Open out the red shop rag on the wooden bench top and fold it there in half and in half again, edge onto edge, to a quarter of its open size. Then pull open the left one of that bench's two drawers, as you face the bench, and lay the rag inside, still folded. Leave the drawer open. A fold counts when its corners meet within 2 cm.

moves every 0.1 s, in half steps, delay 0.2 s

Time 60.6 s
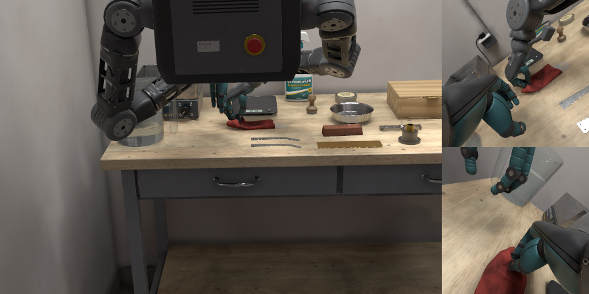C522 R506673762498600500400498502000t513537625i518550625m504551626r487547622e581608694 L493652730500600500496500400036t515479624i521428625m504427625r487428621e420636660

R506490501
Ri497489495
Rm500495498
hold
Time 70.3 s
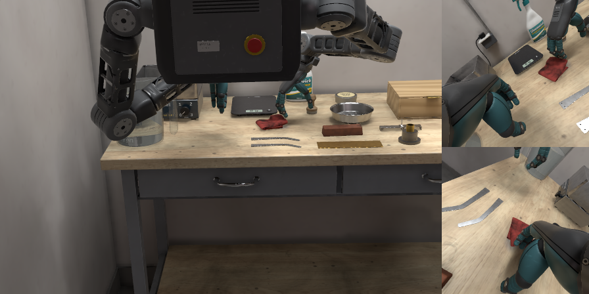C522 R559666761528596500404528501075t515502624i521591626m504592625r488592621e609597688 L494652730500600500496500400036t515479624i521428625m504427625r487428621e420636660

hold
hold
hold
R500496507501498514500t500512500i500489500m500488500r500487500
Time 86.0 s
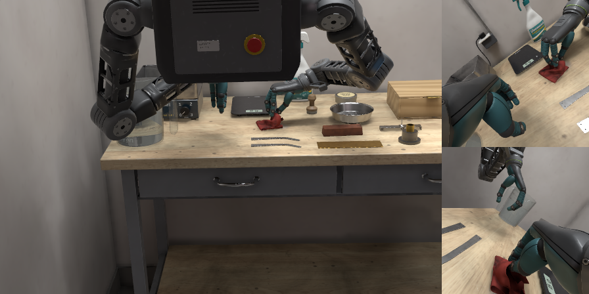C522 R537669757457590498410457495000t512536625i520547624m504548624r488547621e600613680 L493652730500600500496500400036t515479624i521428625m504427625r487428621e420635660

R507514504
R512510503500496500500
R517508503
R514506504500498500500
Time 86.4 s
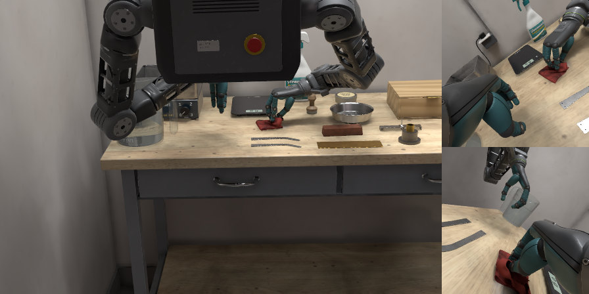C522 R538673758456589495411455490000t512536625i520547624m504548624r488547621e595613684 L493652730500600500496500400036t515479624i521428625m504427625r487428621e420635660

hold
hold
R501500498
hold
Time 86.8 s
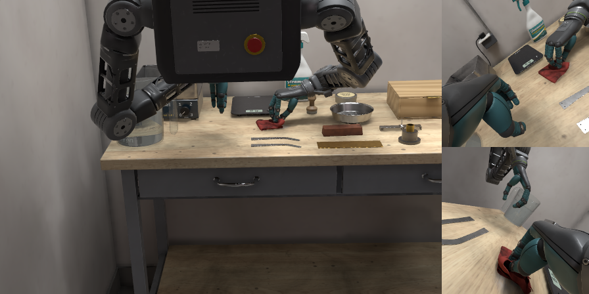C522 R540674758456589494411455489000t512536625i520547624m504548624r488547621e593612685 L493652730500600500496500400036t515479624i521428625m504427625r487428621e420635660

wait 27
Rt504515495i500494497m501499499r500502500
Rt504505498i501504501m500507501r499509501
Rt503494499i501516502m500515501r500516501
Rt503490500i500516501m500517501r500520501
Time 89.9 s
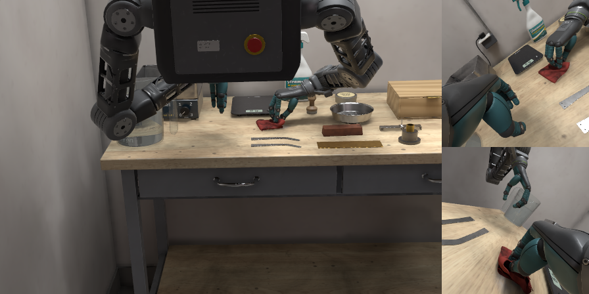C522 R540674758456589494411455489000t512536625i520547624m504549624r488548621e594612685 L493652730500600500496500400036t515479624i521428625m504427625r487428621e420635660

Rt502488500i500520500m500513500r500513500
Rt500493500i500511499m500507500
Rt500498500i500505500r500501499
hold
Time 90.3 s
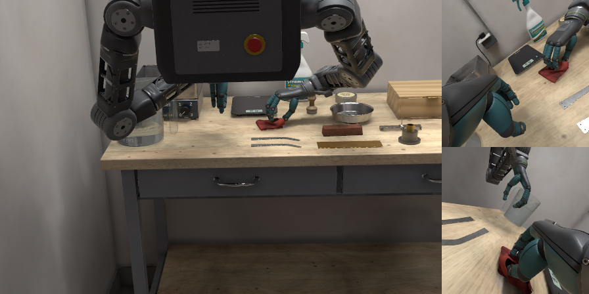C522 R540674758456589494411455489024t515527624i521565626m504566625r487567622e594612685 L493652730500600500496500400036t515479624i521428625m504427625r487428621e420635660

R503498502
R508494502
R513492505
R516492505
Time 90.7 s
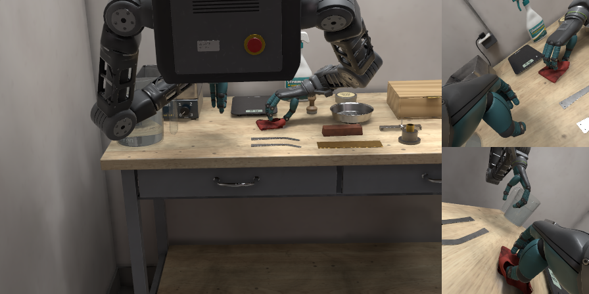C522 R541674758456589494411455489027t515526624i521568626m504567625r487567622e594612685 L493652730500600500496500400036t515479624i521428625m504427625r487428621e420635660

R518494506
R521494508
R524494510
R526494511
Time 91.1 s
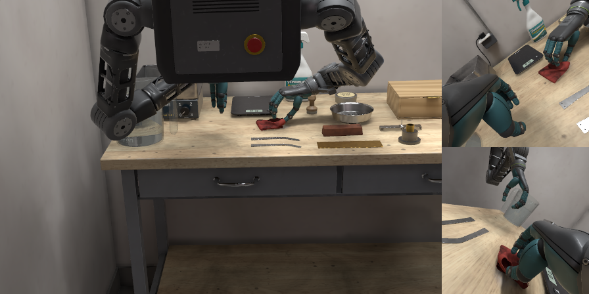C522 R544672759456589494411455489027t515526624i521567626m504567625r487567622e595611686 L493652730500600500496500400036t515479624i521428625m504427625r487428621e420635660

R525492512
R525488517500504500500
R523484525500506500500
R520484530500506500500
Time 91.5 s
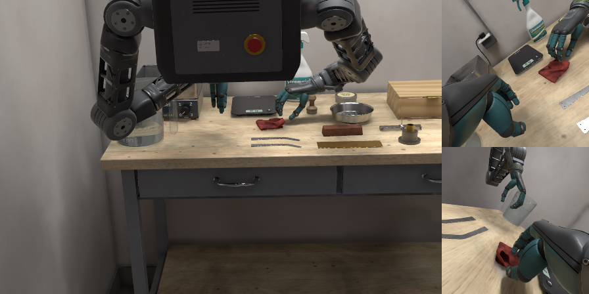C522 R550670762455589495411455489027t515526624i521567626m504567625r487567622e594609688 L493652730500600500496500400036t515479624i521428625m504427625r487428621e420635660

R510478534500506500500
R507476536500506500500
R504482530501504498500
R500492516
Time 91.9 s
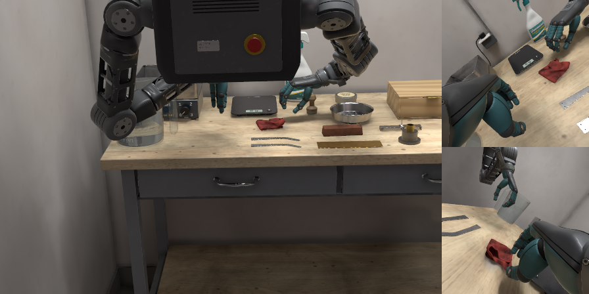C522 R553666769455589497411455493027t515526624i521567626m504567625r487567622e592605692 L493652730500600500496500400036t515479624i521428625m504427625r487428621e420635660

hold
hold
hold
R483512490500496488500t500498500i500502500m500502500r500502500
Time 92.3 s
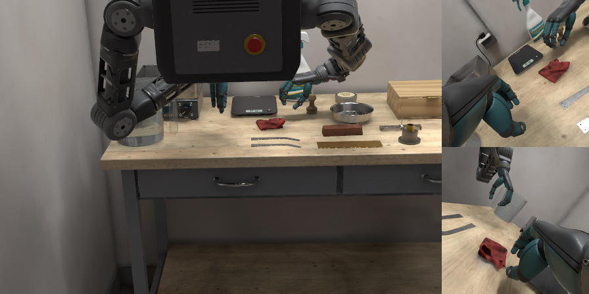C522 R553665772455590498411455494027t515526624i521567626m504567625r487567622e588601696 L493652730500600500496500400036t515479624i521428625m504427625r487428621e420635660

R465524480501490478500e523516481
R460530477503488474500r500502500e518512485
R466530483503490479500
R478530487501494487500
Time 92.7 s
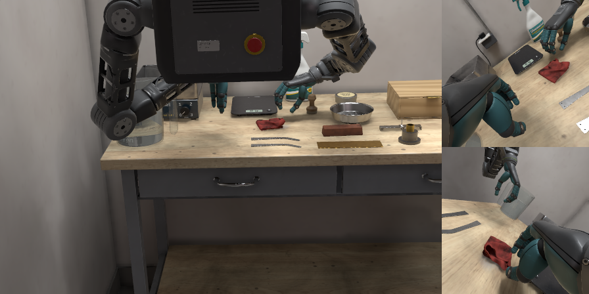C522 R549668769466594496407465490030t515525624i521569626m504569625r487569622e591603694 L493652730500600500496500400036t515479624i521428625m504427625r487428621e420635660

R486528492
R493524496
R498520499
hold
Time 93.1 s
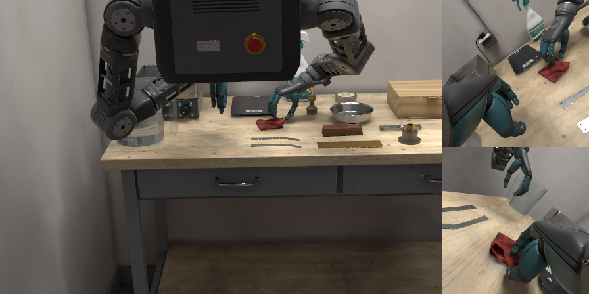C522 R545674766474596496405473486030t515524624i521569626m504569625r487570622e590605693 L493652730500600500496500400036t515479624i521428625m504427625r487428621e420635660

R499502502
hold
hold
hold
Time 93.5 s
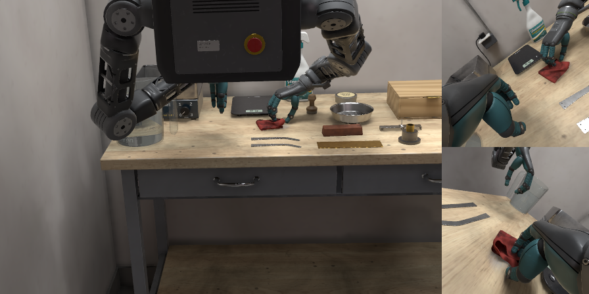C522 R545676767474596496405473486030t515524624i521569626m504569625r487570622e588605693 L493652730500600500496500400036t515479624i521428625m504427625r487428621e420635660

R500502500499502506500t500505500i500494500m500495500r500495500
R502502501498504511500
R500502500499504513500i500494500m500495500r500495500
R500502500499502513500t500504500i500494500m500495500r500495500
R500502500497502512500t500503500i500494500m500495500r500495500
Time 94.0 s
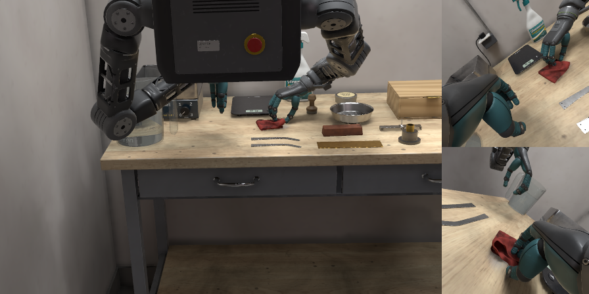C522 R545676767470595496406470488023t515528624i521565626m504566625r487566622e587606694 L493652730500600500496500400036t515479624i521428625m504427625r487428621e420635660

R500502500497504512500t500503500i500494499m500495500r500495500
R500502500499504513500t499503500i500493499m500495500r500495500
R502502501498504511500t500504500i500494500m500495500r500495500
R500502500499502506500m500495500r500495500
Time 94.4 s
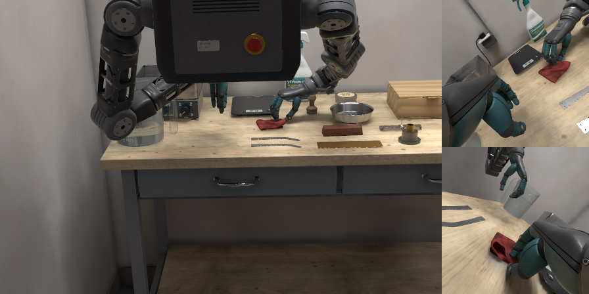C522 R545676767461592496409460490013t515532624i521558626m504560625r487560622e583605695 L493652730500600500496500400036t515479624i521428625m504427625r487428621e420635660

Rt500503500i500495500m500495500r500495500
Rt500504500i500494499m500495500r500495500
R500500500t500504500i500494499m500495500r500495500
Rt500505500m500494500r500495500
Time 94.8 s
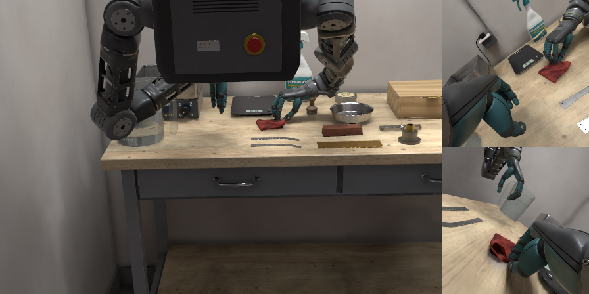C522 R545677767456590496411455492003t515536624i521553626m504555625r487555622e579603698 L493652730500600500496500400036t515479624i521428625m504427625r487428621e420635660

Rt500506500m500494500r500495500
Rt500506498i500496498m500498499
Rt501514496i499491497m501497498
Rt501521493i499487495m501495497
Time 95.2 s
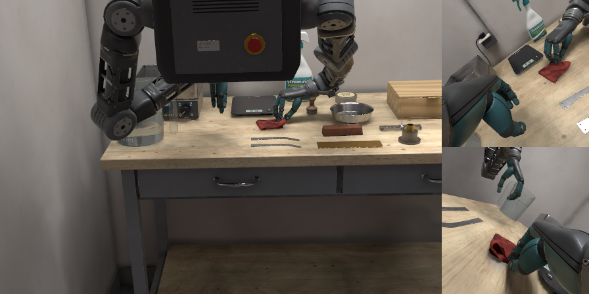C522 R545676767456590496411456492000t515536625i521550626m504549626r487549622e579603698 L493652730500600500496500400036t515479624i521428625m504427625r487428621e420635660

Rt502522492
hold
Ri496488495m500496498
hold
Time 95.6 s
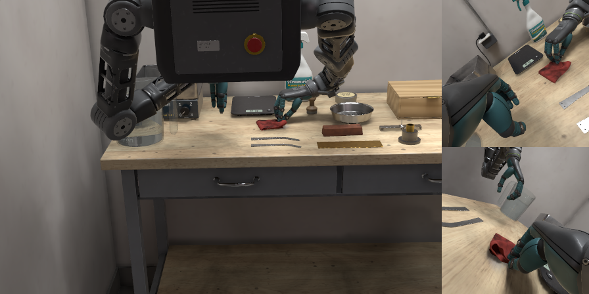C522 R545677767456590496411456492000t515539625i524549625m504547625r487547622e579603698 L493652730500600500496500400036t515479624i521428625m504427625r487428621e420635660

R499498502
R494486503500500496500
R487476502501500494500m501496498
R486476501501500494500
R482476508500500496500
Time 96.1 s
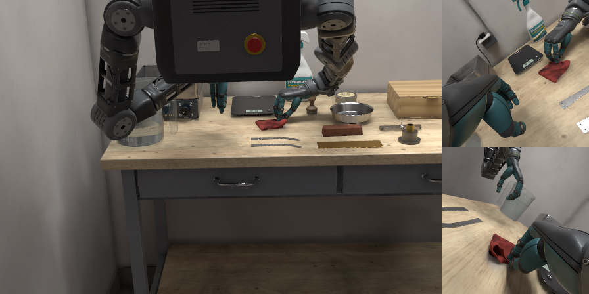C522 R544675768457590496410457492000t514540625i523549625m504546625r487547622e581604697 L493652730500600500496500400036t515479624i521428625m504427625r487428621e420635659

R478478510500500496500
R483482509502500497500
R492492502
R497498501t503519493
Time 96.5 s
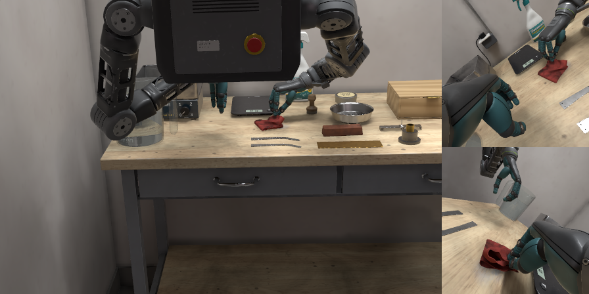C522 R540670769461592496408461492000t514540625i523549625m504546625r487547622e586606694 L493652730500600500496500400036t515479624i521428625m504427625r487428621e420635659

hold
hold
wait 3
R498510503499498497500
R495518504500494496500
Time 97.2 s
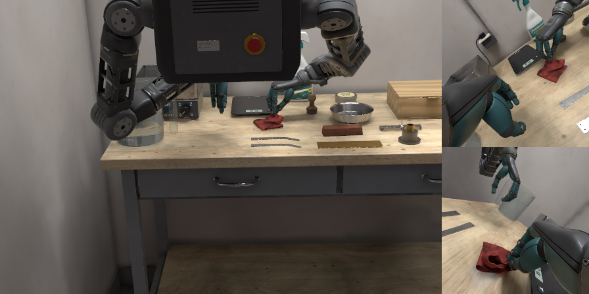C522 R539669769461592497408461491000t514541624i523548625m504547625r487547622e587606694 L493652730500600500496500400036t515479624i521428625m504427625r487428621e420635660

R495518504
R501518503499496497500
R505516503500496496500
R502512504500496496500
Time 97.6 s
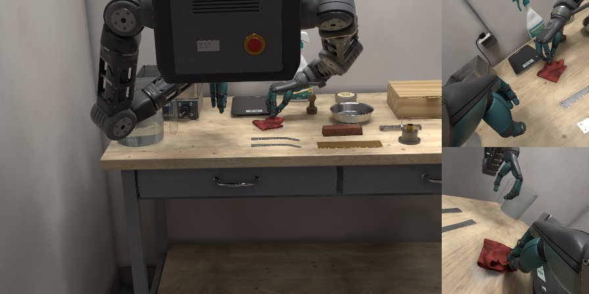C522 R539672770463593496408463489000t514541624i523548625m504547625r487547622e581604697 L493652730500600500496500400036t515479624i521428625m504427625r487428621e420635660

hold
R500502500
hold
R500500500
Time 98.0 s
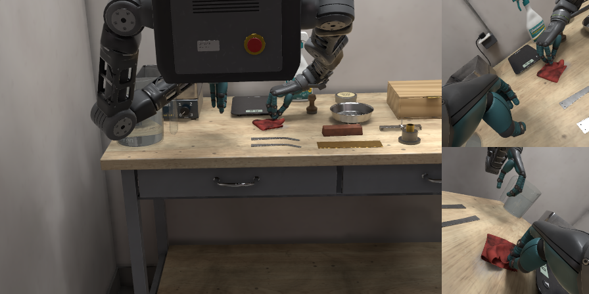C522 R539675770465594495407465487000t514541624i523548625m504547625r487547622e572598702 L493652730500600500496500400036t515479624i521428625m504427625r487428621e420635660

hold
Rt503517493r500501500
Rt502510496i498496498m500501499r500505500
Rt502496499i500510501m500512500r500511500
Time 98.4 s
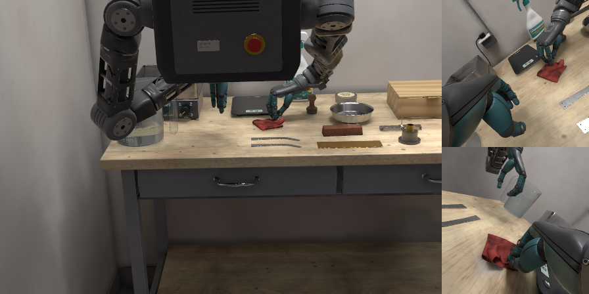C522 R540675770465594495407465487000t514541624i523548625m504547625r487547622e572598702 L493652730500600500496500400036t515479624i521428625m504427625r487428621e420635660

Rt501487500i500518501m500516500r499518500
Rt502484501i500520501m500515500r500516500
Rt501486500i499515499m500512500
Rt500494500i499506499r501505500
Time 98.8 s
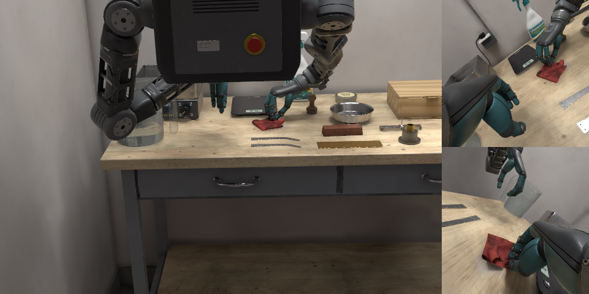C522 R540675770465594495407465487009t515535624i522558626m504559625r487560622e572598702 L493652730500600500496500400036t515479624i521428625m504427625r487428621e420635660

Rt500499500i499501500m500503501
Ri500499500
R506496501
R511494502i500499500
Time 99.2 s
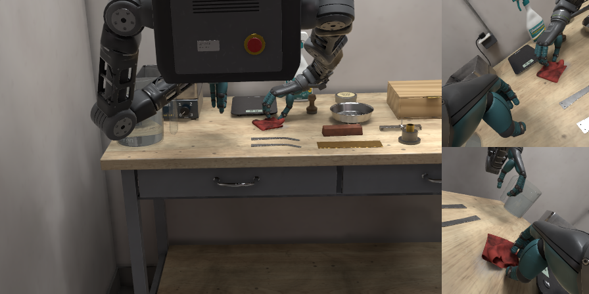C522 R540675770465594495407465487028t515525624i521568625m504568625r488568622e572598702 L493652730500600500496500400036t515479624i521428625m504427625r487428621e420635660

R514492504
R517490503501500503500e522504494
R521486503500502504500
R526484503500506504500
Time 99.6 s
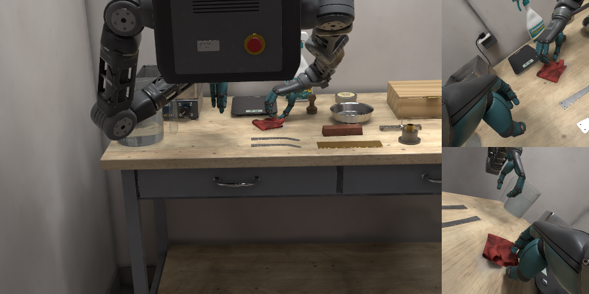C522 R542674770465594495407465487027t515526625i521567625m504567626r488568622e572598702 L493652730500600500496500400036t515479624i521428625m504427625r487428621e420635660

R525478505499508506500
R529474503499508506500
R525468508499508509500
R527468506499508509500
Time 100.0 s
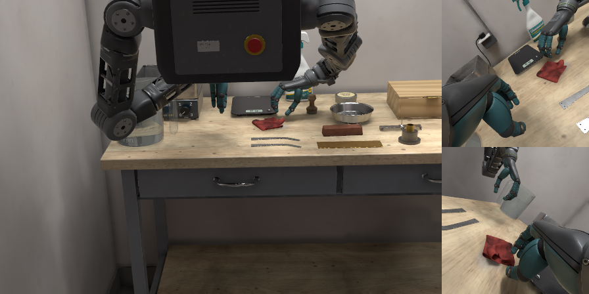C522 R547669771462592496408461491026t515526625i521567625m504567626r488568622e582600699 L494652730500600500496500400036t515479624i521428625m504427625r487428621e420636660

R516478505
hold
hold
hold
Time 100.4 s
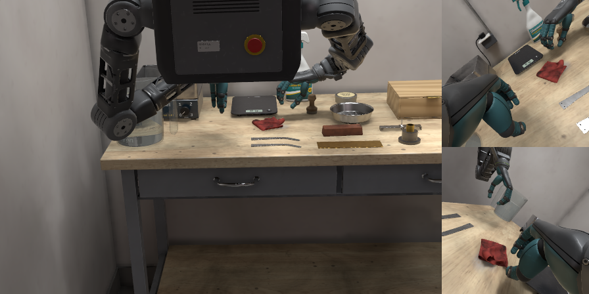C522 R551664772457590497410457495026t515526625i521567625m504567626r488568622e589601696 L494652730500600500496500400036t515479624i521428625m504427625r487428621e420636660

R494512483500492500500t500496500i500504500m500504500r500504500
R487524467500486500500
R482530459500482500500
R484530460500482500500
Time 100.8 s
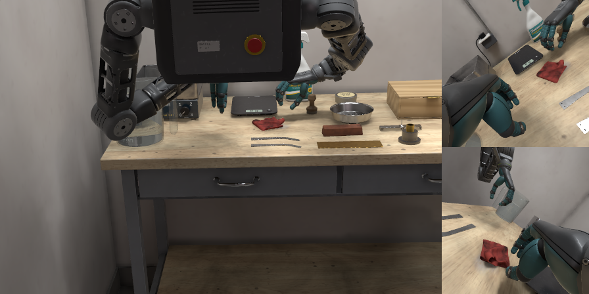C522 R550665770457590496410457491030t515524625i521569625m504569626r488570622e589601696 L494652730500600500496500400036t515479624i521428625m504427625r487428621e420636660

R485528470500486500500
R489526480499492502500
R488524489
R486520492
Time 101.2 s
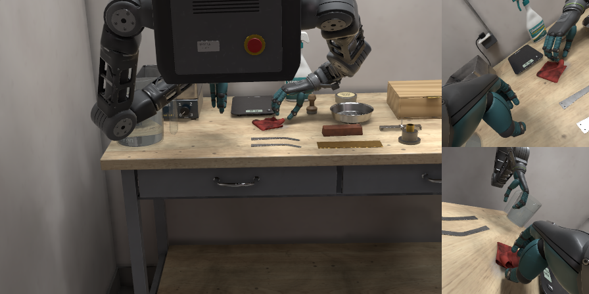C522 R547672763458590491412457481034t515522625i521571626m504571626r488572622e587605694 L493652730500600500496500400036t515479624i521428625m504427625r487428621e420636660

R482512494
R482504494
R488500497
hold
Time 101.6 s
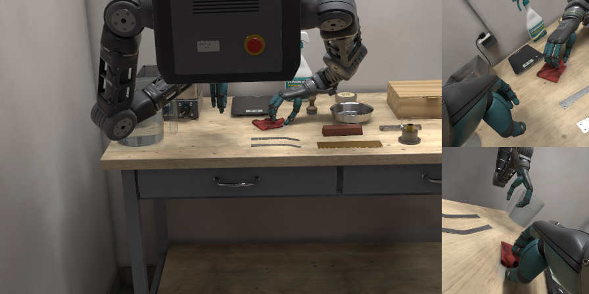C522 R543675761458590491412457481034t515522624i521571626m504571626r488572622e585606694 L493652730500600500496500400036t515479624i521428625m504427625r487428621e420636660

R500500500
hold
Rt500506500i500495500m500494500r500495500
R502500501
R503500502t500506500i500494500m500494500r500495500
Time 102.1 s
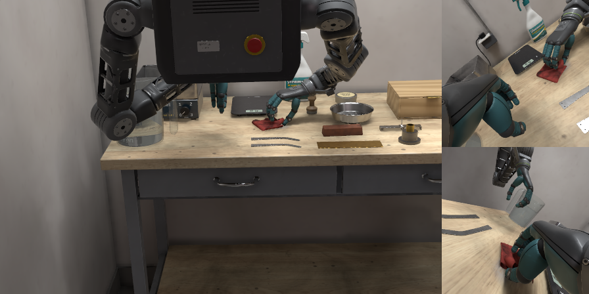C522 R542675761458590491412457481034t515522624i521571626m504571626r488572622e585607693 L493652730500600500496500400036t515479624i521428625m504427625r487428621e420636660

R503498502t500505500i500494500m500494500r500495500
R503498502t500505500i500494500m500494500r500495500
R503498502i500494500m500494500r500495500
R503498502t500505500i500494500m500494500r500495500
